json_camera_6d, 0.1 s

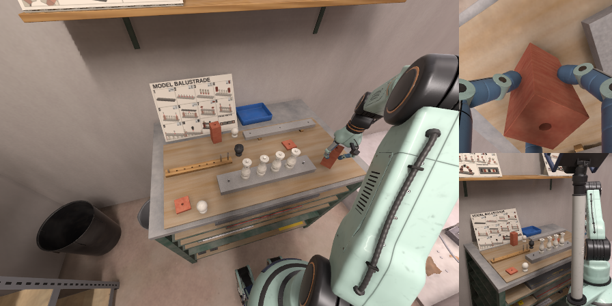R 471 6 719, 0 65 76, -73 -52 44, 44, tips 0 -25 145, 30 16 146, -28 13 146. Base. Head -14 50. Camera 646, 0 -64 -77
{"arm": {"position": [0.471, 0.006, 0.719], "rotation": [-0.684, 0.558, -0.470, -0.730, -0.522, 0.442], "gripper": 0.044, "thumb": [0.000, -0.025, 0.145], "index": [0.030, 0.016, 0.146], "middle": [-0.028, 0.013, 0.146]}, "base": [0.000, 0.000, 0.000], "head": [-0.244, 0.872]}

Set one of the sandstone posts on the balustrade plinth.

{"arm": {"position": [0.471, 0.003, 0.714], "rotation": [-0.682, 0.560, -0.470, -0.731, -0.521, 0.440], "gripper": 0.029, "thumb": [0.000, -0.016, 0.142], "index": [0.009, 0.008, 0.138], "middle": [-0.008, 0.006, 0.138]}, "base": [0.000, 0.000, 0.000], "head": [-0.244, 0.873]}
